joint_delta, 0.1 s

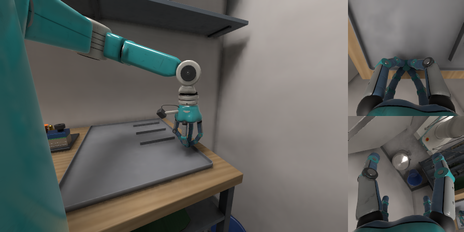R joints 85 54 -69 104 -83 92 158, 448 -180 1043, 0 0 -100, 0 100 0, 126, tips 0 -73 123, 72 0 123, 0 72 123, -72 0 123. L joints 73 76 -84 110 89 -71 -12, 427 346 921, 1 0 -100, -48 88 -1, 12, tips 0 14 121, 12 0 120, 0 -12 120, -13 0 120. Torso joints 474. Base. Head 50 15. Camera 137 72 1116, 62 74 -26, 77 -64 0

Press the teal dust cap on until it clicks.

R494498497501494495501500t500500500i500500500m500500500 L516510508505519482496488t500489494i483500490m500518489r517500489 T506
